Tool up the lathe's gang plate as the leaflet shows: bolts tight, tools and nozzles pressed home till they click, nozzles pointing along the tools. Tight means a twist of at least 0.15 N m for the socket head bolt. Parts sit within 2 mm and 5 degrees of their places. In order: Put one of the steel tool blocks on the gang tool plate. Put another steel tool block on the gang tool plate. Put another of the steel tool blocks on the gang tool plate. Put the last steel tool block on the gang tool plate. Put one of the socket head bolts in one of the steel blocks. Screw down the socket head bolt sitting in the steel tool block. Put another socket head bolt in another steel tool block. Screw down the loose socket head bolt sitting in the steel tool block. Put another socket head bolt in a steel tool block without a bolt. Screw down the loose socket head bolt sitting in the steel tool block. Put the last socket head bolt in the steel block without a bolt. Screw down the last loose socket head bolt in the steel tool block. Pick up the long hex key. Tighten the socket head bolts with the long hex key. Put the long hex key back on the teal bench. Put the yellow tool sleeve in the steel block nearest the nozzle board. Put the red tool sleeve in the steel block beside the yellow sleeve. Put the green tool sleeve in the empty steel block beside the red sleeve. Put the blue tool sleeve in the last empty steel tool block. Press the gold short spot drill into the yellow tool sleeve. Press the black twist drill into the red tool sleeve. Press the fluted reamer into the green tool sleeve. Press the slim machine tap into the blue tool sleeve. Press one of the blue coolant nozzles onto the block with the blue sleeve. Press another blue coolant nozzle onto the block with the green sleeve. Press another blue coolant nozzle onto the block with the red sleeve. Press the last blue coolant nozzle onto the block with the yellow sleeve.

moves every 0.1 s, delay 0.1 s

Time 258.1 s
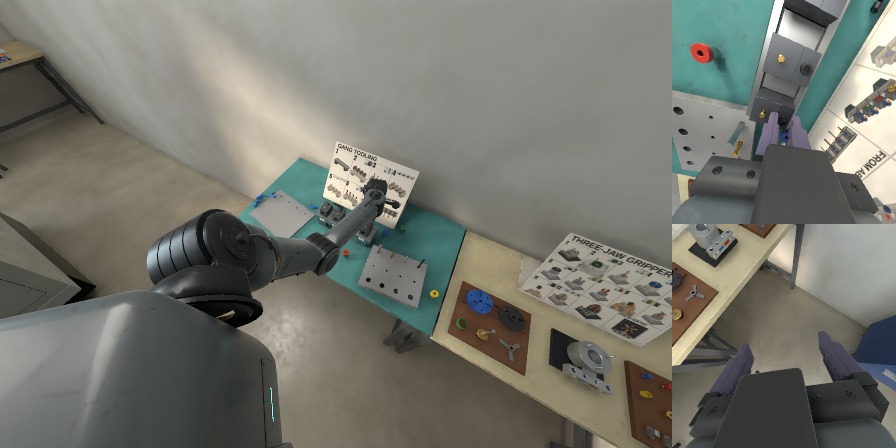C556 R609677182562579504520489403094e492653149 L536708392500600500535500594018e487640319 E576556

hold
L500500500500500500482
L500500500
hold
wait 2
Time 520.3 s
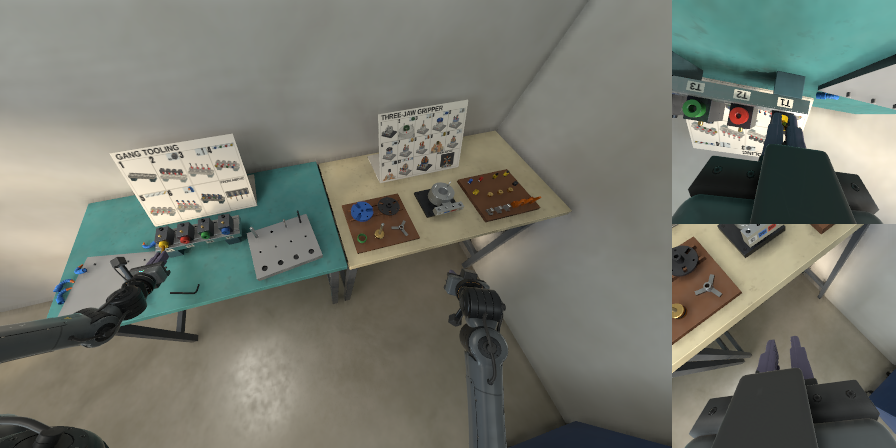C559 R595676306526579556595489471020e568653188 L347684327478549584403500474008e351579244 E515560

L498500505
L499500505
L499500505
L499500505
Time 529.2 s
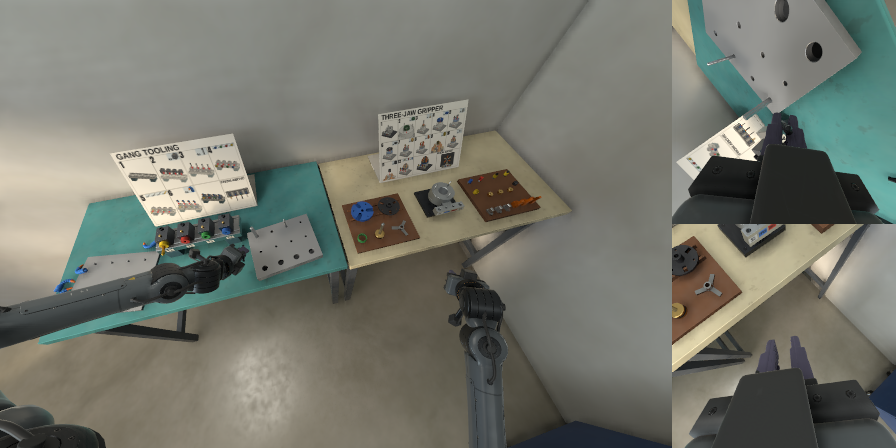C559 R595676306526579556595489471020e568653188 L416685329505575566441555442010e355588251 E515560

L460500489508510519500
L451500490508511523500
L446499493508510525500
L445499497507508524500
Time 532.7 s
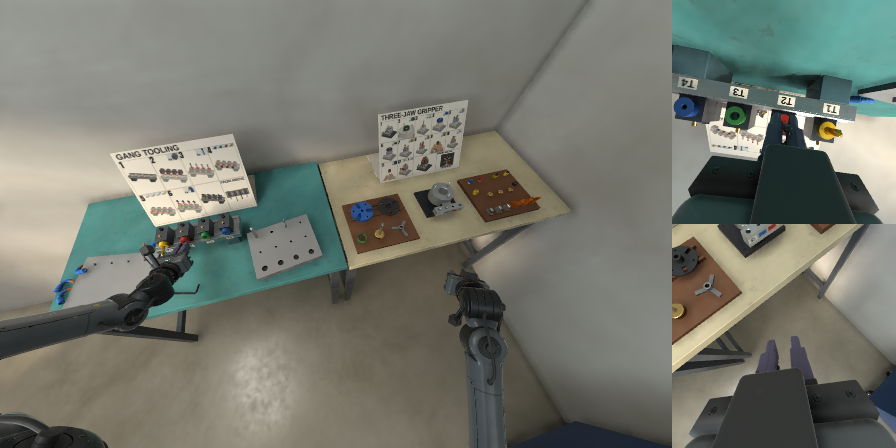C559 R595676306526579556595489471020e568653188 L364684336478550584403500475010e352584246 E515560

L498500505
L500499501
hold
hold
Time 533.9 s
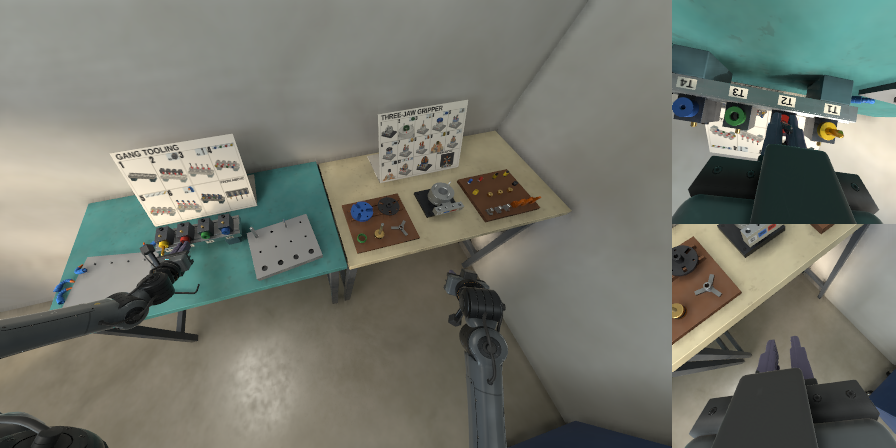C559 R595676306526579556595489471020e568653188 L364684336478550584403500475010e353584246 E515560

hold
L501497498
L502487494
L504478492500500498516
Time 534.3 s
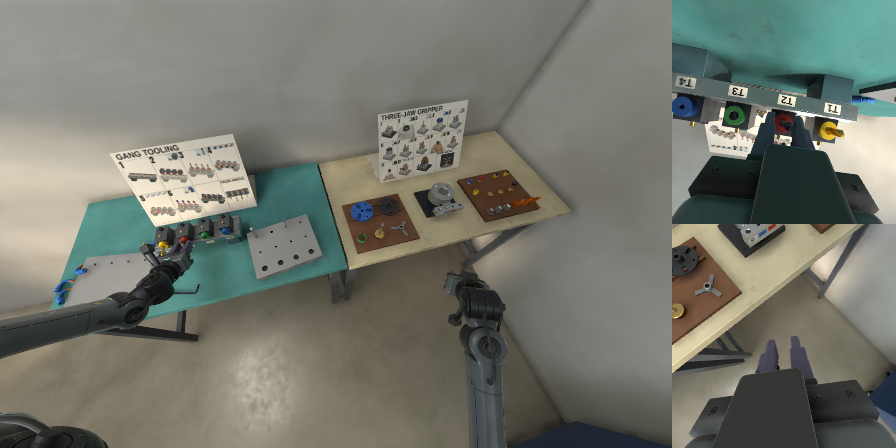C559 R595676306526579556595489471020e568653188 L364684336478550584403500475026e352584246 E515560

L512478495497496489500
L522483500494493479500
L527490506493491473500
L528498510492489471500
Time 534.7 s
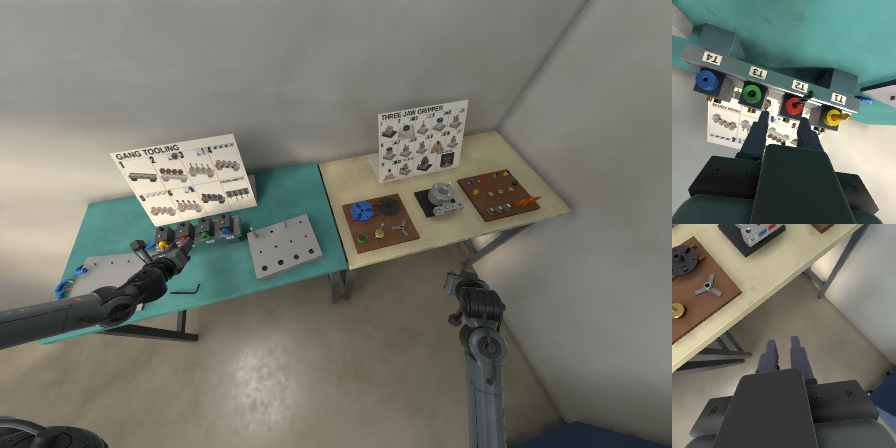C559 R595676306526579556595489471020e568653188 L369675334483556581406515469042e351572245 E515560

L529501510491488471500
L529501510490488472500
L529501510489487472500
L528501510489486474500
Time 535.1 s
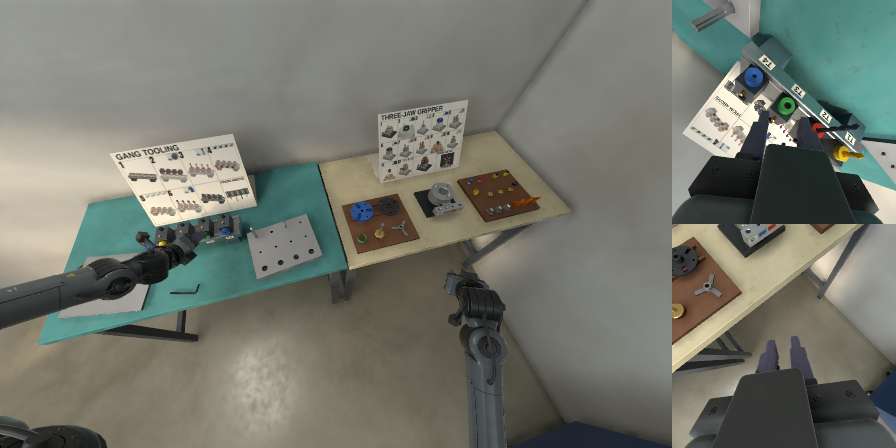C559 R595676306526579556595489471020e568653188 L382674339497571571427547450042e351570246 E515560

L524501509489488478500
L521500507489489481500
L520499507489489483500
L521500507488488483500
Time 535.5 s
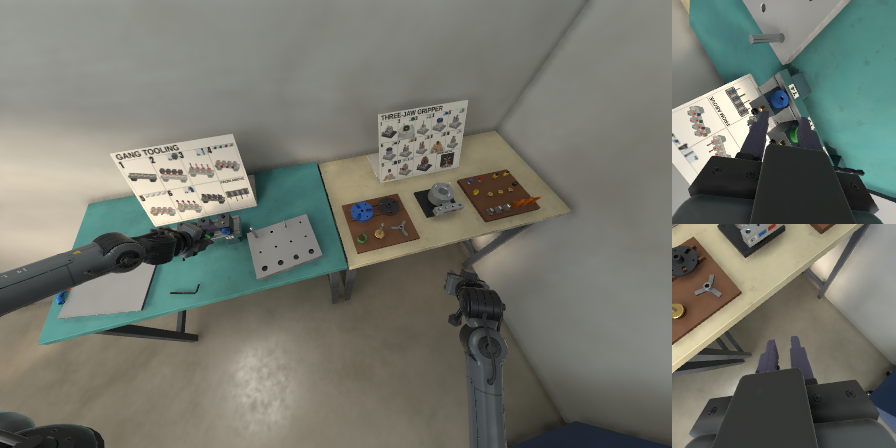C559 R595676306526579556595489471020e568653188 L393675343512580559458558430042e352575249 E515560

L525501508486486481500
L528500509484484480500
L529499510482482480500
L529499510480482481500
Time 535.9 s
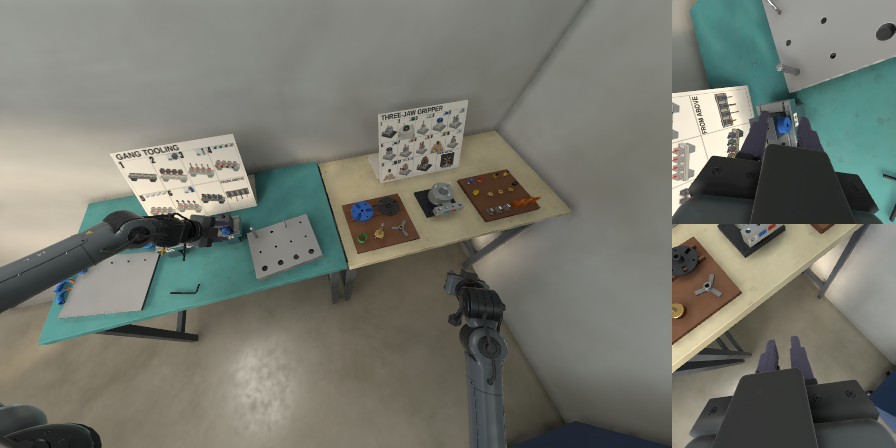C559 R595676306526579556595489471020e568653188 L404675346524586545491548413042e355584254 E515560

L529499510479483482500
L528501509480483484500
L525507507482484486500
L520513506485488489500
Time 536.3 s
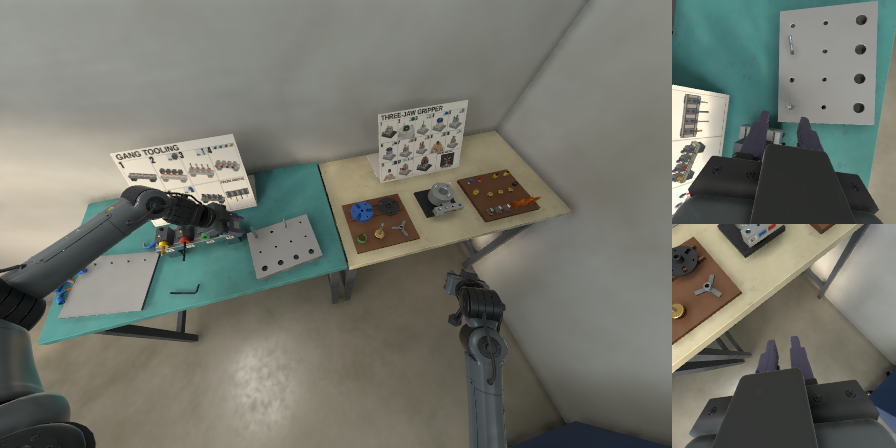C559 R595676306526579556595489471020e568653188 L416675351539588527526517405042e364595265 E515560

L511517504491494494500
L503516501
L499511499
L499506500
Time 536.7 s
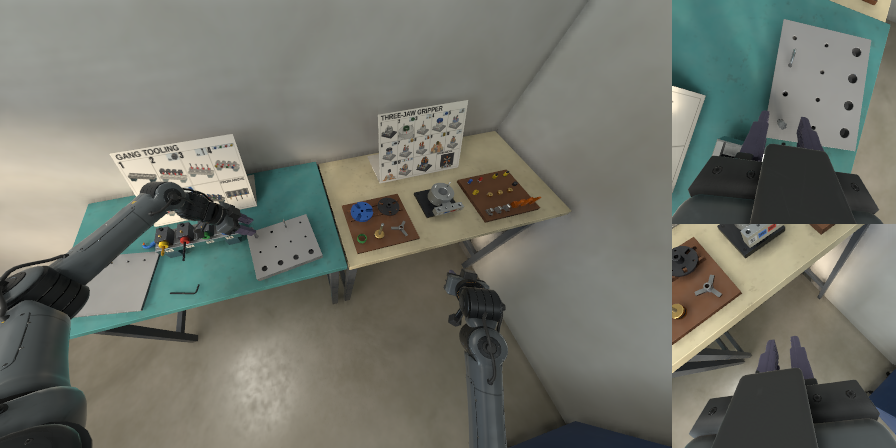C559 R595676306526579556595489471020e568653188 L422681352546587519538500407042e371601271 E515560

L500502501
hold
hold
L500501500500500500486
L500508501500500499500
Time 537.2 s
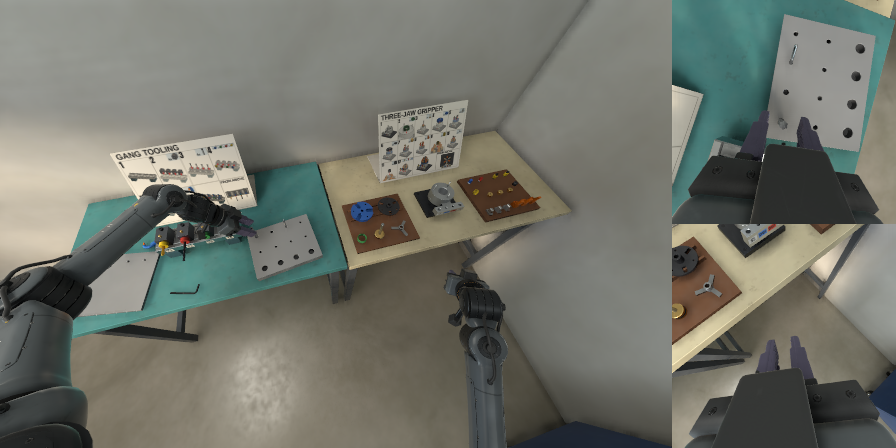C559 R595676306526579556595489471020e568653188 L422683352546587519538500407042e372602271 E515560

L500516501
L500518501
L500517501
L500515500e503503501
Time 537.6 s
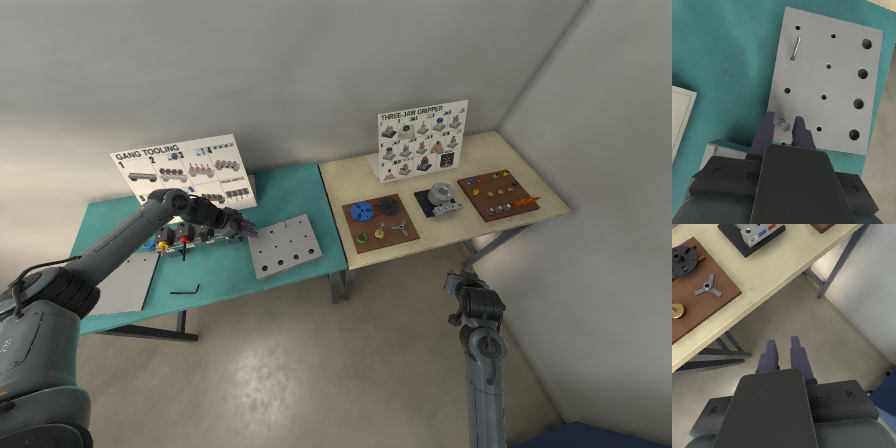C559 R595676306526579556595489471020e568653188 L422688353547587519538500407028e374604271 E515560

L500513499
L499508500
L500504500
hold
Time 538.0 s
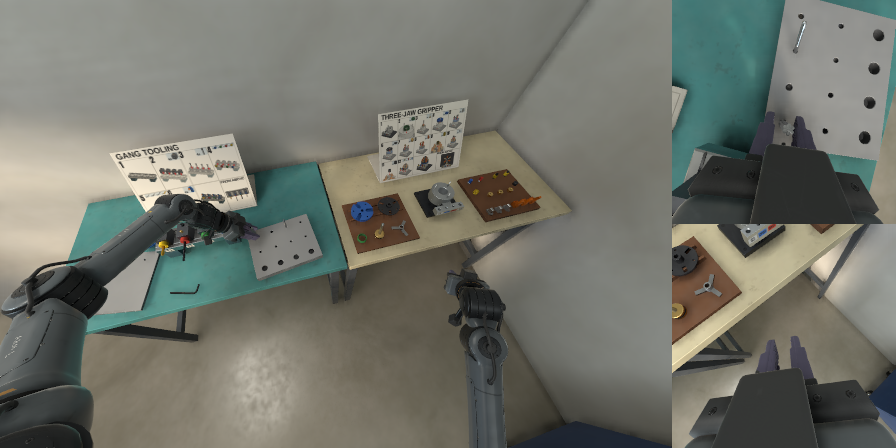C559 R595676306526579556595489471020e568653188 L422693353546587519538500407028e375605272 E515560

hold
L500500500500500500472
hold
hold
hold
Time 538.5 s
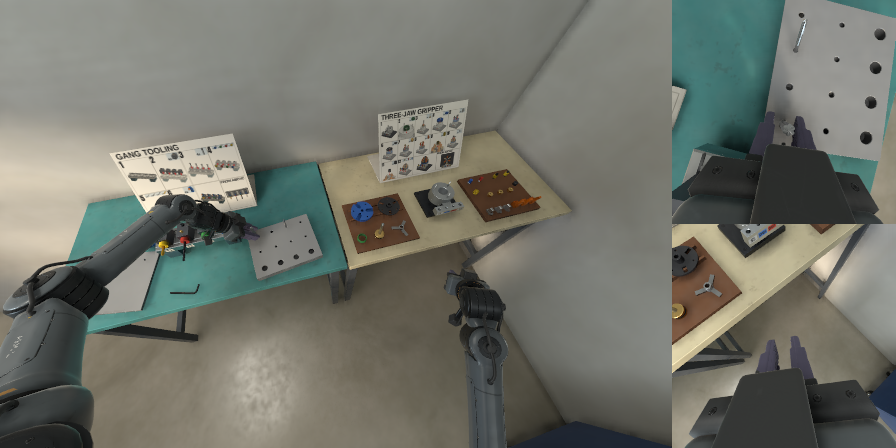C559 R595676306526579556595489471020e568653188 L422694353546587519538500407024e375606272 E515560

hold
hold
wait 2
L500487500
L500476499502501501500
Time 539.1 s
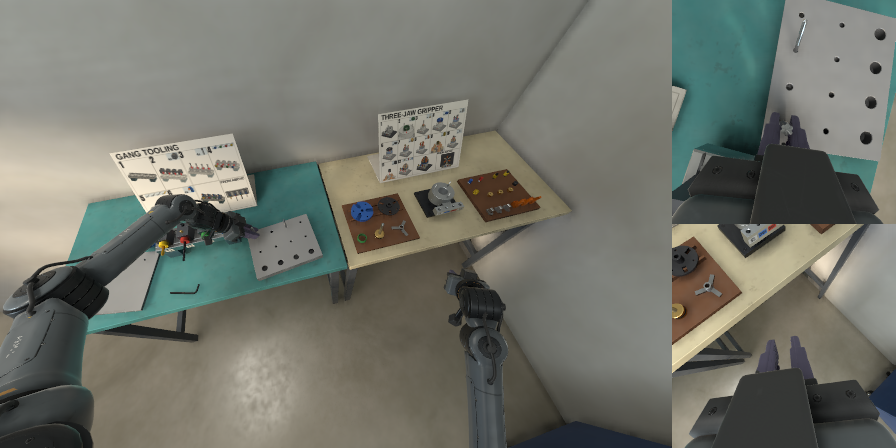C559 R595676306526579556595489471020e568653188 L422693352546587519538500407015e375606272 E515560

L496476492508506506500
L493482483515512511500
L492491477519516514500
L491498476521517515500
